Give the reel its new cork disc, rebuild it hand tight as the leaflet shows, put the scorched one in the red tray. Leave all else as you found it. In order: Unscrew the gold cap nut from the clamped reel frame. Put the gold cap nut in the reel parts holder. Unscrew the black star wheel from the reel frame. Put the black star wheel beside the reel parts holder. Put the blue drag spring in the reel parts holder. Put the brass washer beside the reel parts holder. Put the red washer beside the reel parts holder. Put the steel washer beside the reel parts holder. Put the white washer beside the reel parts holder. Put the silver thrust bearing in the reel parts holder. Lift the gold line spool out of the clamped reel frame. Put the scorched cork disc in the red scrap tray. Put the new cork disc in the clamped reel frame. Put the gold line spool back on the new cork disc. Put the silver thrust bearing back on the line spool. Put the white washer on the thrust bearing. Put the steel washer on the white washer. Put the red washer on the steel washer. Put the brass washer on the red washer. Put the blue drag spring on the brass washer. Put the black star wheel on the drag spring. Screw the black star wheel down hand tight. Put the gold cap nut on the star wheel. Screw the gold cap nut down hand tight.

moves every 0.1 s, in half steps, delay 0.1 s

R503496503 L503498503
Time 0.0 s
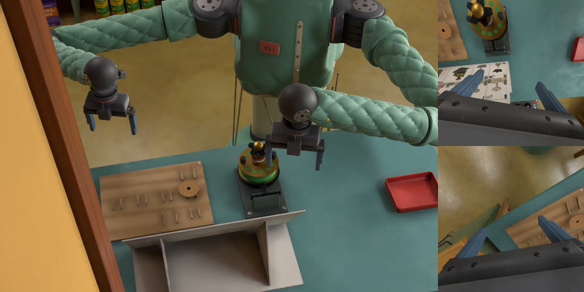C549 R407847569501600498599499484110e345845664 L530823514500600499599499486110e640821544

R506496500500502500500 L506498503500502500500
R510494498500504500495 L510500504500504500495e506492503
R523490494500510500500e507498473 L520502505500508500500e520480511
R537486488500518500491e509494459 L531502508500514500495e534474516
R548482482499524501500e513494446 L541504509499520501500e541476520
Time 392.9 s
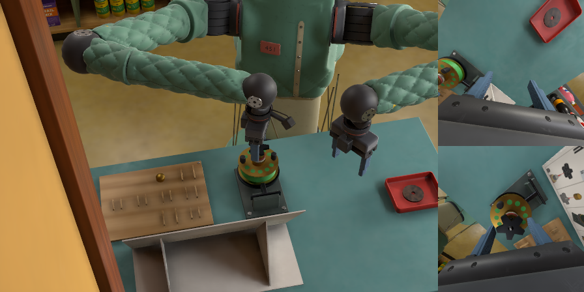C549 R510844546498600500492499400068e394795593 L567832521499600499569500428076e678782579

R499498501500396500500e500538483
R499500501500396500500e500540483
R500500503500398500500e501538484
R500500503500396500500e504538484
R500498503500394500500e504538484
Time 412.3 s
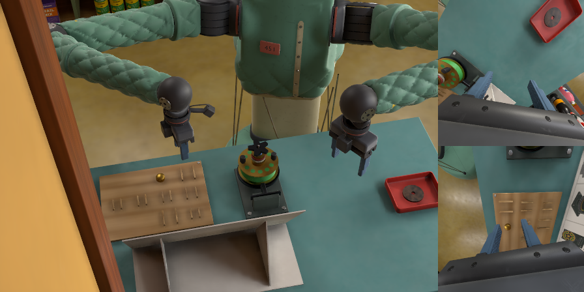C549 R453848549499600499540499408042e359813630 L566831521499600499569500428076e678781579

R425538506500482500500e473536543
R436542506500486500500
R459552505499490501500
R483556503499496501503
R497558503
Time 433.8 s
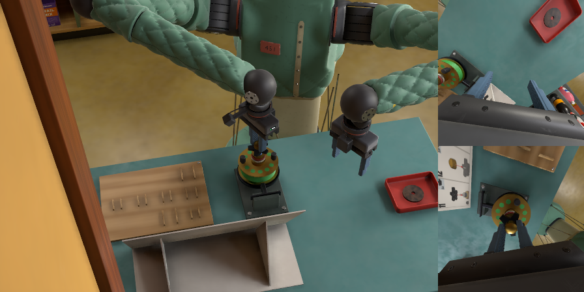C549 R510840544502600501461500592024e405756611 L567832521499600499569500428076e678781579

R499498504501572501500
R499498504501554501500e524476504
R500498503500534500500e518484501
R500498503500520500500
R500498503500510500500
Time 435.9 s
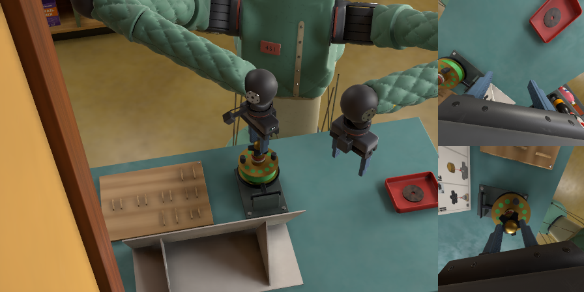C549 R510841545501600502429499571036e403760608 L566832521499600499569500428076e678781579

R500498503500396500500e482552469
R500498503500396500500e484554468
R499498504500396500500e484554471
R497498503500398500500e487552473
R497498503500396500500e490552473
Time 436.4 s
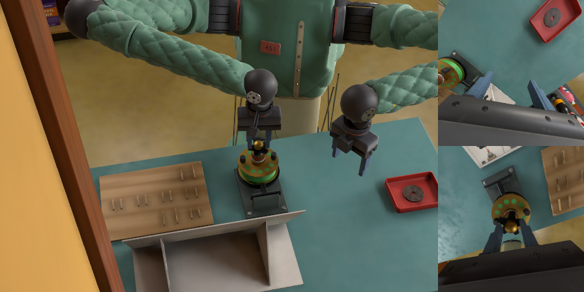C549 R511841546498600502402499481036e398773603 L567832521499600499569500428076e678781579

R499498501500394500500e491550475
R500498503501396499500e492548476
R499498501501398499500e492546476
R499498501500396500500e492546476
R497498503500396500500e495546476
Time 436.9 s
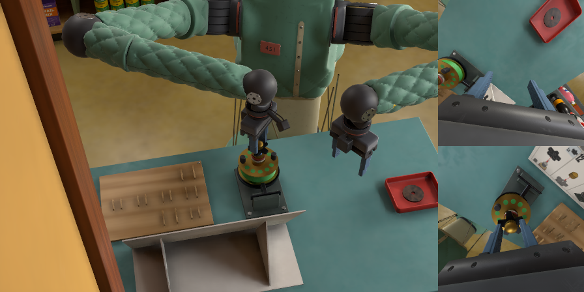C549 R510841546497600500473499404036e395784598 L566832521499600499569500428076e678781579

R497498503500398500500e498544479
R500496503500396500500e498542479
R500498503500396500500e500542480
R499498501500396500500e500542480
R497498503500396500500e500544480
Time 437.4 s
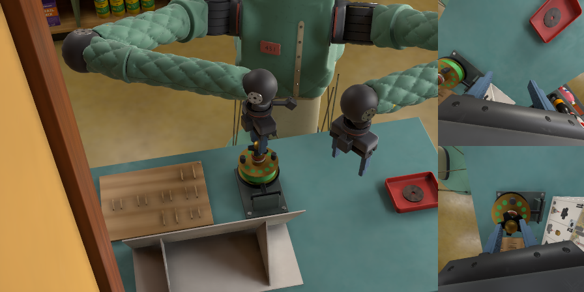C549 R509840546499600498566499425036e394794594 L567831521499600499569500428076e678781579

R500498503500398500500e500540483
R499500504500396500500e502540483
R500498503500398500500e502540483
R499496501500398500500e502538483
R499498501500398500500e504536484
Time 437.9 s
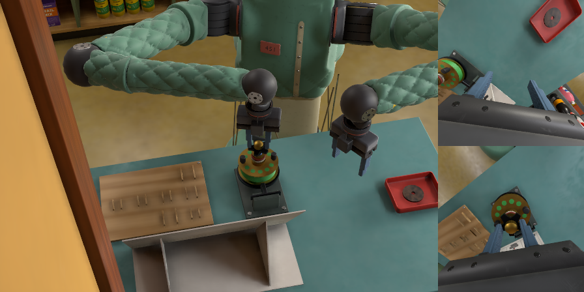C549 R509841546501600498600499504036e393803590 L567831521499600499569500428076e678781579

R497496503500400500500e504536484
R497498503500406500500e505536486
R497498503500420500500e505528489
R497498503500438500500
R499496501500460500500
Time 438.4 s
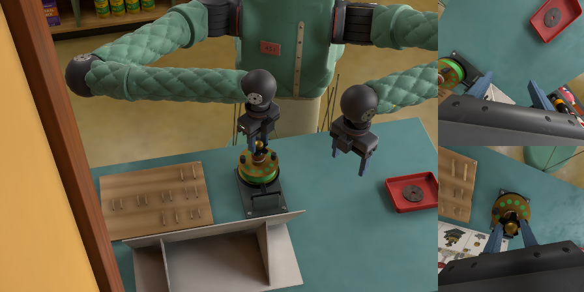C549 R509840545502600499567499574036e394809588 L566832521499600499569500428076e678781579

R499498501500476500500
hold
R497498503500498500500
R499498504500500500464
hold
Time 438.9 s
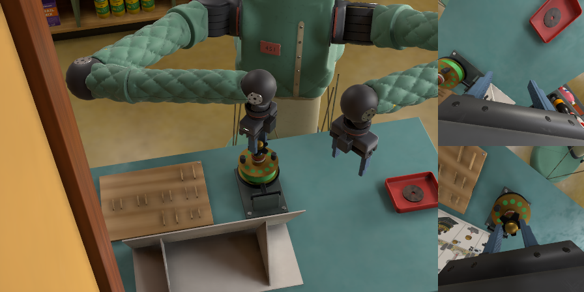C549 R509841545502600500558499581036e394810588 L567832521499600499569500428076e678781579

R499498501
hold
hold
hold
R499498501500506500500
R499498501500516500500
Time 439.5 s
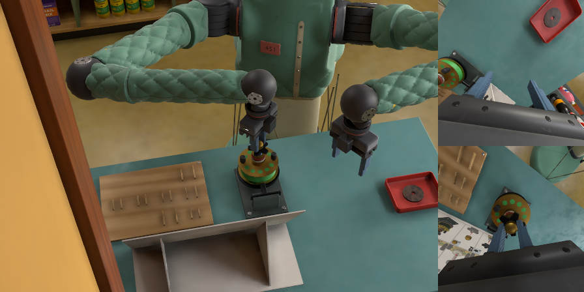C549 R509841545502600500560499580025e394810588 L566832521499600499569500428076e678781579

R499498501500532500500
R499498501500546500500e501490501
R499498501500564500500e502484504
R499498501500580500500e502484504
R499498501500590500500e502482504
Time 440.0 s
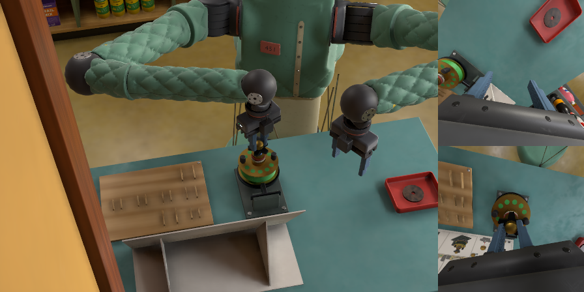C549 R509841545502600499591499541025e394806589 L567832521499600499569500428076e678782579

R499498501500596500500e502478504
R499498501500596500500e503478506
R499498501500598500500e503478506
R497498503499600501500e504476507
R497498503499600501500e504474507
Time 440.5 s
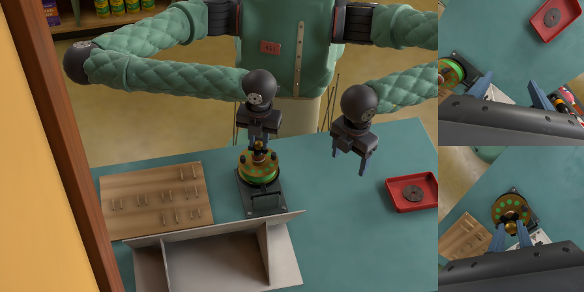C549 R509841546500600498588499452025e393798592 L567831521499600499569500428076e678781579

R497498503500598500500e504476507
R496498502500600500500e504474507
R496498502500598500500e506476506
R497498503500598500500e507474507
R497498503500600500500e509472508
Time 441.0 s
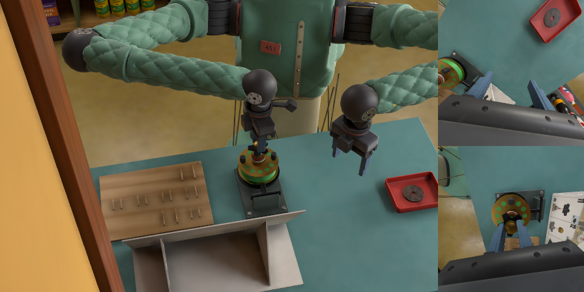C549 R510841546499600499513499401025e394789596 L567832521499600499569500428076e678781579

R496498504501598501500e510472507
R496498504501600501500e510470507
R496498504500600500500e511470508
R497498506501600501500e513470507
R499498504501598501500e516470507
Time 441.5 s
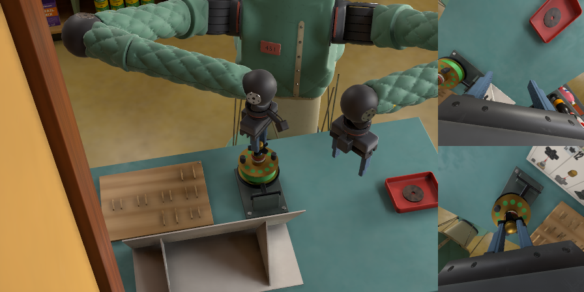C549 R511841546498600501428499430025e396780600 L567832521499600499569500428076e678781579

R499498504501600501500e514468508
R497498506500598500500e514468508
R497498506500598500500e516466510
R497498506501600501500e519464510
R497498506501600501500e521464509
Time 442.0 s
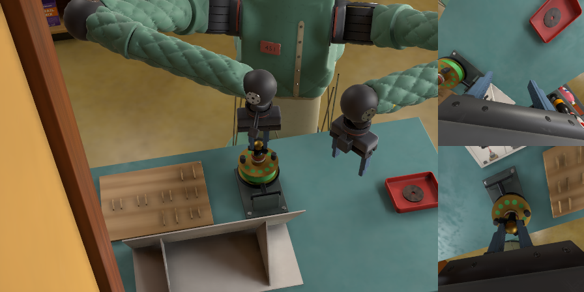C549 R511841545499600502401499517025e399769605 L567832521499600499569500428076e678781579

R499498504500598500500e523464511
R499498504500600500500e524462512
R499498504501598499500e526462511
R499498504500594500500
R499498504500588500500
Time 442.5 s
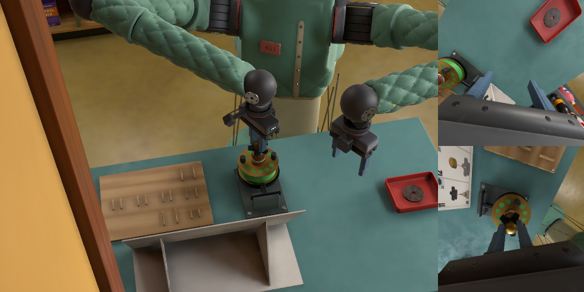C549 R510841544501600501453499588025e405756610 L566831521499600499569500428076e678781579

R499498504500572500500
R499498504500556500500
R499498504500536500500
R499498504500522500500
hold
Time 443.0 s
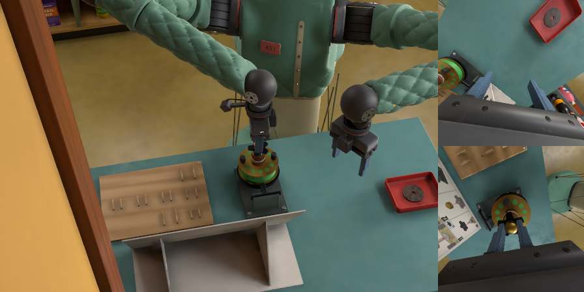C549 R509841545502600501499499600025e408750613 L567832521499600499569500428076e678781579

hold
hold
R500496503500500500515
R500496503500500500511
hold
hold
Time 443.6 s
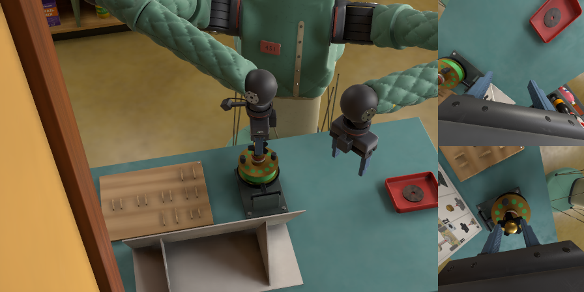C549 R510841545502600501499499600035e409750613 L567831521499600499569500428076e678781579

hold
R497498503500492500500
R497498503500482500500
R497498503500466500500
R499498501500448500500e490530479
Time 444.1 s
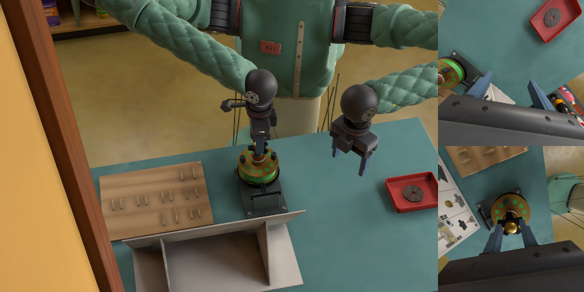C549 R510841545501600501480499598036e407752612 L567832521499600499569500428076e678781579

R500498503500428500500e485540475
R500498503500412500500e480550469
R497498503501404499500e477554467
R497498503501398499500e479554466
R500498503500398500500e484554468
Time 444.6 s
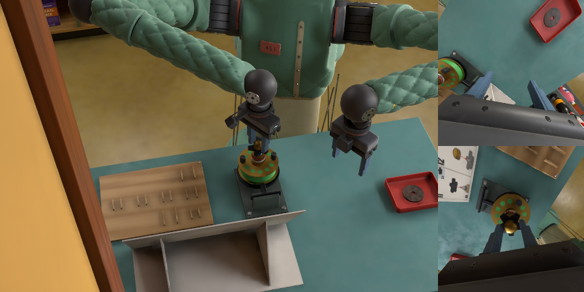C549 R510841545500600503412499548036e401763607 L566832521499600499569500428076e678781579

R500498503499394499500e485556469
R497498503500396500500e485552472
R497498503500396500500e488550472
R499500501500398500500e490550473
R499500501500398500500e491550475
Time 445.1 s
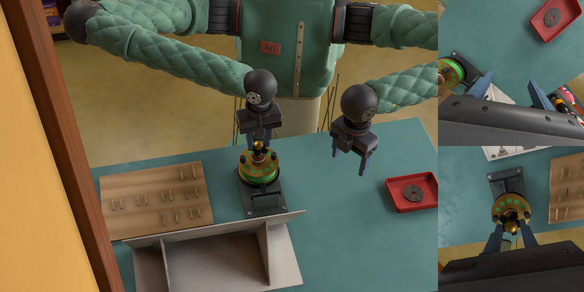C549 R511841546498600501412499452036e397776601 L566832521499600499569500428076e678781579

R499498501500396500500e492548476
R499496501500398500500e494546477
R497496503500396500500e494546477
R499496501501396499500e495544479
R500498503501398499500e497542477
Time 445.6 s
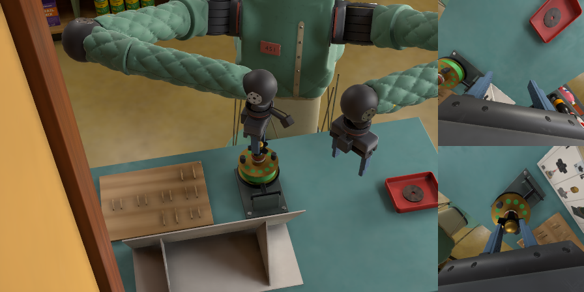C549 R510840546498600500482499402036e395786597 L566831521499600499569500428076e678781579

R500500503500396500500e498544479
R497498503500398500500e500542480
R497498503500396500500e498544482
R500498503500396500500e501540482
R500498503500396500500e502540480
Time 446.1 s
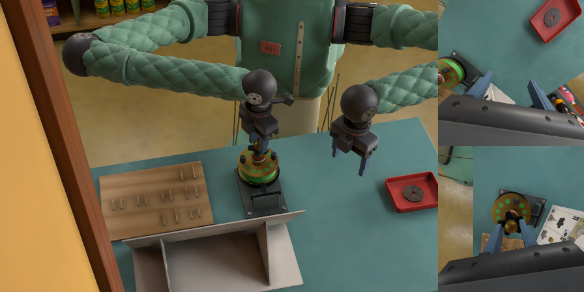C549 R509841546499600498579499439036e394796593 L566832521499600499569500428076e678781579

R499496501500400500500e501540482
R499498501500396500500e502540483
R497500503500396500500e504540484
R499498504500398500500e504538484
R499496504500402500500e504534484
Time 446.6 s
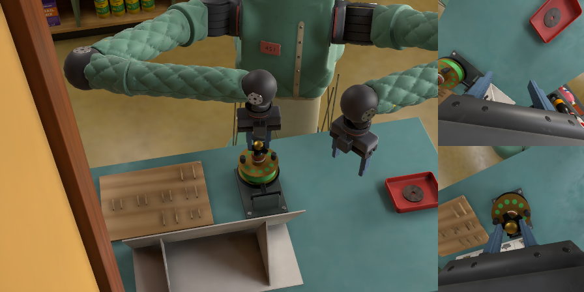C549 R509841545501600498597499523036e393805590 L566832521499600499569500428076e678781579

R500496503500406500500e505532486
R499498501500422500500e505528489
R499500501500440500500e504526490
R499496501500460500500e503518491
R497498503500476500500
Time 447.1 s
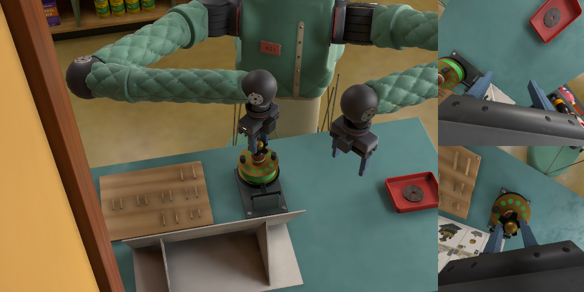C549 R509841545502600500562499578036e394810588 L566831521499600499569500428076e678781579

R497498503500488500500
hold
hold
R500498503500500500464
hold
hold
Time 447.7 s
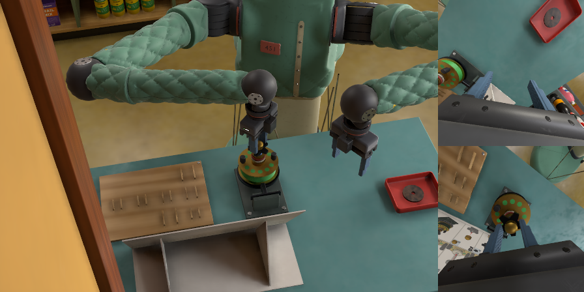C549 R509841545502600500558499582036e394811587 L567832521499600499569500428076e678781579

hold
hold
hold
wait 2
R497496503500508500500
R497496503500518500500
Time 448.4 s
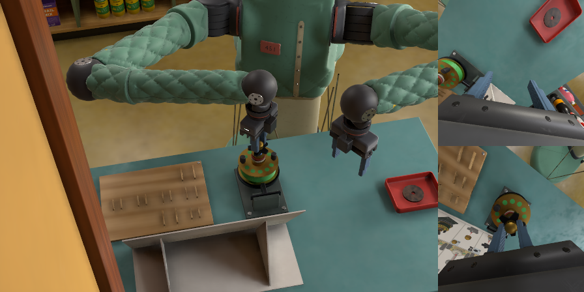C549 R509841545502600500560499580024e394810587 L567832521499600499569500428076e678781579

R497496503500530500500
R499496504500544500500
R499496504500564500500e502486504
R499496504500580500500e500478506
R499496504500588500500e500480506
